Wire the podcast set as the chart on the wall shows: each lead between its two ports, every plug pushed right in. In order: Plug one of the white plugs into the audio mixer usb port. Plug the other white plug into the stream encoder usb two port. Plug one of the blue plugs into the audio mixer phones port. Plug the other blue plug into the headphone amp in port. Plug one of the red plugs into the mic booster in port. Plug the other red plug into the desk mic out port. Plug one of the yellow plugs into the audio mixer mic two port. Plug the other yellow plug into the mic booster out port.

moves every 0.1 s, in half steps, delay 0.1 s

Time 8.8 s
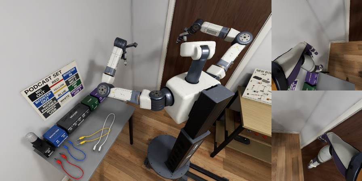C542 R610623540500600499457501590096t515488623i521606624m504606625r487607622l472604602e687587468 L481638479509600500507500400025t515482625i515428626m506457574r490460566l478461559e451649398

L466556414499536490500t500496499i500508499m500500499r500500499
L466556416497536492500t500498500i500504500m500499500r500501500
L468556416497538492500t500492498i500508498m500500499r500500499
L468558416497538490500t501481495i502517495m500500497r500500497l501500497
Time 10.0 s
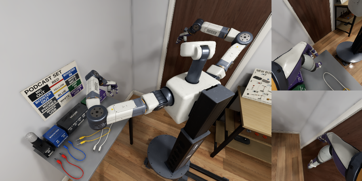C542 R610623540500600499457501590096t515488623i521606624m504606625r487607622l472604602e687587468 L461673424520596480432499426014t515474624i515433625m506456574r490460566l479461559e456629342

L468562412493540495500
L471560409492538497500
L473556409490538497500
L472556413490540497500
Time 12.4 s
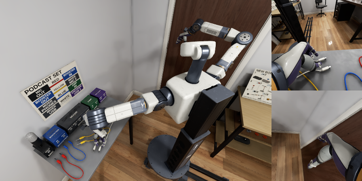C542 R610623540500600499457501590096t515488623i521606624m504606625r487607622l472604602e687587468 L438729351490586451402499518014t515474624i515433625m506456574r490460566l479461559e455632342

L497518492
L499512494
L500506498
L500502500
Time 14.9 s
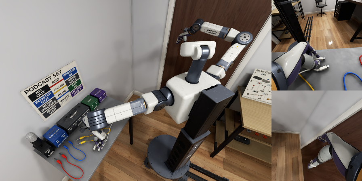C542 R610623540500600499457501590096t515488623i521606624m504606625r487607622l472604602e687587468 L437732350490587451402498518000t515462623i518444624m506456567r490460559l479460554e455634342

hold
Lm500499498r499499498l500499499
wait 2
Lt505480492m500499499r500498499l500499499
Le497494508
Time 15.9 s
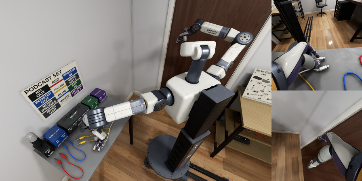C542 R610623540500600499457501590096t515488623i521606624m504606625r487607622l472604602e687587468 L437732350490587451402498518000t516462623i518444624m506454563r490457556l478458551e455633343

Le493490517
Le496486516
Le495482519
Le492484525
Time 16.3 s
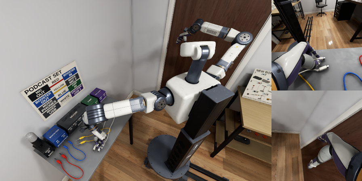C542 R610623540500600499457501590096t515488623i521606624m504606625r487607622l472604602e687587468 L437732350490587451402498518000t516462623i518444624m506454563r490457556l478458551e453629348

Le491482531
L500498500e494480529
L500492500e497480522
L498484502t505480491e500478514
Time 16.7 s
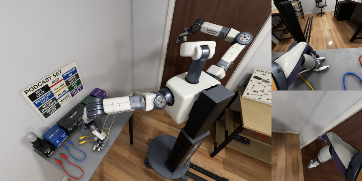C542 R610623540500600499457501590096t515488623i521606624m504606625r487607622l472604602e687587468 L437732350490587451402498518000t516462623i518444624m506454563r490457556l478458551e452626353

L495468509
L491454521
L482444538
L474444553e501478518
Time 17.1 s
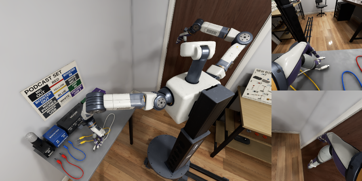C542 R610623540500600499457501590096t515488623i521606624m504606625r487607622l472604602e687587468 L436724353490587451402498518000t517462623i518444624m506454563r490457556l478458551e452620356

L469450560502502502500e499484522
L471460560503508505500e499484522
L478476553506516513500e504476517
L485490544513524522500e509466509
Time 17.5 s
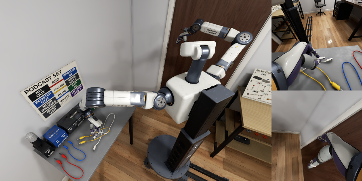C542 R610623540500600499457501590096t515488623i521606624m504606625r487607622l472604602e687587468 L429714366485587454403495522000t517462623i518444624m506454563r490457556l478458551e453616360

L491496533518534529500e518452499
L494498525522538531500e523446493
L495502521526540530500t505480492e526448488
L493502521528540528500e526450486
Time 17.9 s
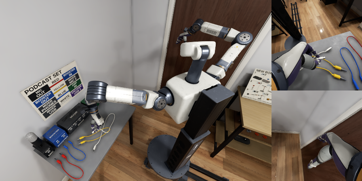C542 R610623540500600499457501590096t515488623i521606624m504606625r487607622l472604602e687587468 L426713373457586473414471543000t517462623i518444624m506454563r490457556l478458551e456606361

L491504521530540527500e527456484
L489502523531540525500
L489502521533540521500
L487502520536542517500
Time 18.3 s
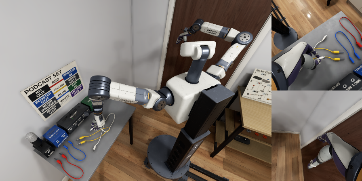C542 R610623540500600499457501590096t515488623i521606624m504606625r487607622l472604602e687587468 L422714380437576513441442556000t518462623i518444624m506454563r490457556l478458551e463595356

L485504520536540515500
L485504522538540514500
L485504522539540512500
L485506520539540508500
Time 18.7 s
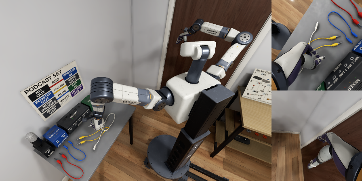C542 R610623540500600499457501590096t515488623i521606624m504606625r487607622l472604602e687587468 L419714385438563547462424552000t518462623i518444624m506454563r490457556l478458551e466594350

L483506520540540504500
L479504521540540504500e477506545
L478504525540540500500e471530530
L480506525539540496500
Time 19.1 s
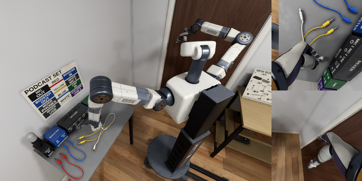C542 R610623540500600499457501590096t515488623i521606624m504606625r487607622l472604602e687587468 L416715391456542579479409536000t518462623i518444624m506454563r490457556l478458551e464595353

L480506525540540492500
L480506527538540489500
L478510527534536489500
L476516527530530490500
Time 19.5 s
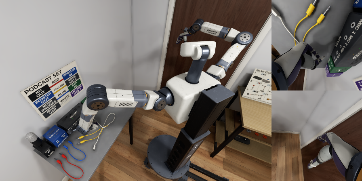C542 R610623540500600499457501590096t515488623i521606624m504606625r487607622l472604602e687587468 L412716398485519597480403515000t519462623i518444624m506454563r490457556l478458551e457607353

L472524524519520493500
L470532522510510497500
L469534522
L467532519502500500500
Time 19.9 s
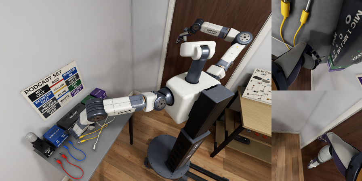C542 R610623540500600499457501590096t515488623i521606624m504606625r487607622l472604602e687587468 L406722404498506600477403506000t519462623i518444624m506454563r490457556l478458551e453629348

L467524517500500500500
L470514514t501480492
L478506509
L487502504
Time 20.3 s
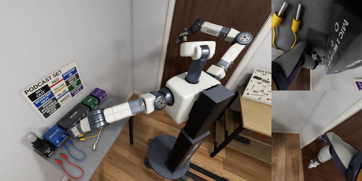C542 R610623540500600499457501590096t515488623i521606624m504606625r487607622l472604602e687587468 L400726407499506600477403506000t518462623i518444624m506454563r490457556l478458551e454638345

hold
hold
hold
L500500500501500506500
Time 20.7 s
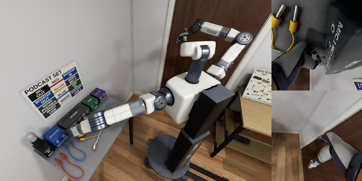C542 R610623540500600499457501590096t515488623i521606624m504606625r487607622l472604602e687587468 L399726407498506600477403506000t518462623i518444624m506454563r490457556l478458551e454641343

L502502500504500513500
L502504500508500517500
L500504500509502522500
L498502500506502517500
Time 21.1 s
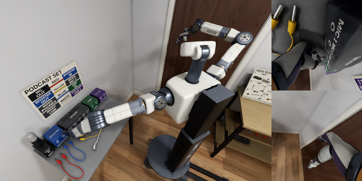C542 R610623540500600499457501590096t515488623i521606624m504606625r487607622l472604602e687587468 L400726407498502600487401502000t518462623i518444624m506454563r490457556l478458551e454640344

L498500502505500509500
L498500502501500504500
hold
L500500500500500500500
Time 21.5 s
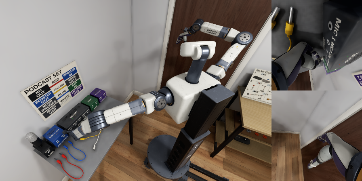C542 R610623540500600499457501590096t515488623i521606624m504606625r487607622l472604602e687587468 L399726407499499600494400499000t518462623i518444624m506454563r490457556l478458551e454640343

hold
hold
L498500502
L495500503
L491500505
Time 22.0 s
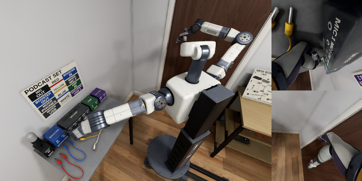C542 R610623540500600499457501590096t515488623i521606624m504606625r487607622l472604602e687587468 L399726407499499600494400499000t518462623i518444624m506454563r490457556l478458551e454641343

L489500504
L491500505
L491500507
L500500500
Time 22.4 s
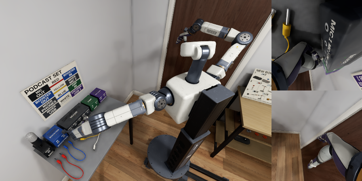C542 R610623539500600499457501590096t515488623i521606624m504606625r487607622l472604602e687587468 L397726408499499600493400499000t517462623i518444624m506454563r490457556l478458551e455643342

L502498500
hold
L500500502
hold
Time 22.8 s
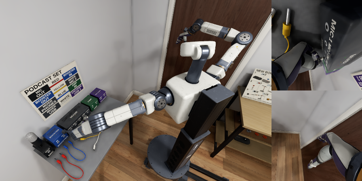C542 R610623540500600499457501590096t515488623i521606624m504606625r487607622l472604602e687587468 L398726408499499600493400499000t517462623i518444624m506454563r490457556l478458551e455643343

hold
L500500502
L502498500
L504500499
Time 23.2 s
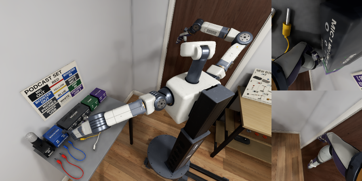C542 R610623540500600499457501590096t515488623i521606624m504606625r487607622l472604602e687587468 L398726408499499600493400499000t517462623i518444624m506454563r490457556l478458551e455643343

L507500497
L507500497
hold
hold
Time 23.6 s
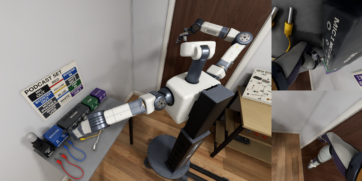C542 R610623540500600499457501590096t515488623i521606624m504606625r487607622l472604602e687587468 L399726408499499600494400499000t517462623i518444624m506454563r490457556l478458551e454641343

hold
L500502498
L496502497
L494502497
L494500501
L493500503
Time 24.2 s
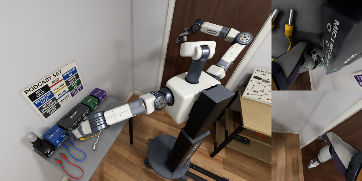C542 R610623540500600499457501590096t515488623i521606624m504606625r487607622l472604602e687587468 L398726407499499600493400499000t517462623i518444624m506454563r490457556l478458551e455642343

L492500503
L492500503
L493498505
L493498505
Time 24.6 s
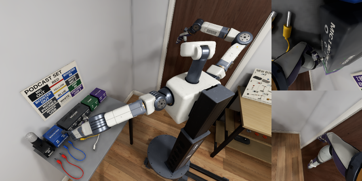C542 R610623540500600499457501590096t515488623i521606624m504606625r487607622l472604602e687587468 L397727407499499600493400499000t516462623i518444624m506454563r490457556l478458551e455644342

L500500500
L502500502
hold
hold
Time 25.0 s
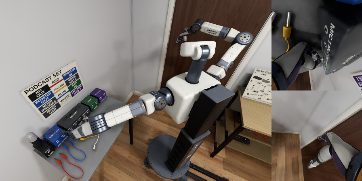C542 R610623540500600499457501590096t515488623i521606624m504606625r487607622l472604602e687587468 L397727407499499600493400499000t516462623i518444624m506454563r490457556l478458551e455644342

hold
hold
L497494508498500498500
L492492513497500495500
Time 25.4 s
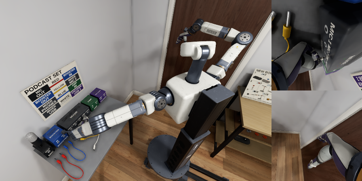C542 R610623540500600499457501590096t515488623i521606624m504606625r487607622l472604602e687587468 L397727407499499600493400499000t516462623i518444624m506454563r490457556l478458551e455644342

L486492514
L482492513
L482492515500500500500
L484494516
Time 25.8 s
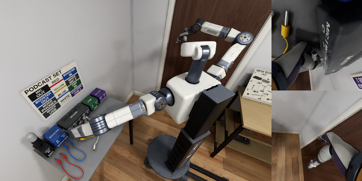C542 R610623539500600499457501590096t515488623i521606624m504606625r487607622l472604602e687587468 L396726408499501600491400501000t515462623i518444624m506454563r490457556l478458551e455646342

L488494514t506480492
hold
L495496509
L499498508t504481492
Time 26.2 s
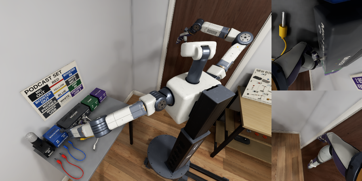C542 R610623539500600499457501590096t515488623i521606624m504606625r487607622l472604602e687587468 L395726409500502600491400502000t514462623i517444624m506454563r490457556l478458551e456648342

L501498504
L504500503
hold
hold
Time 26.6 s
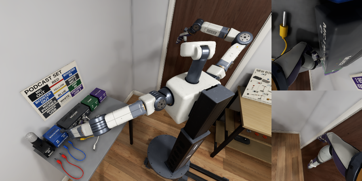C542 R610623540500600499457501590096t515488623i521606624m504606625r487607622l472604602e687587468 L395726409499501600491400501000t515462623i518444624m506454563r490457556l478458551e455646342

Lt502485494i502516493
L499500504t500495498i500506498
L500500500t500501500i499499500
L501496492t500502500i499498500
L507488479
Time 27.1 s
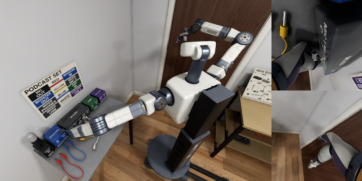C542 R610623540500600499457501590096t515488623i521606624m504606625r487607622l472604602e687587468 L395726409499501600491400501000t515463623i518443625m506454563r490457556l478458551e455646342

L513476468
L517458466
L519446470t500501500i499500500m500501502r500501501l500501501
L515452478t500503501i499498500m500502506r500501502
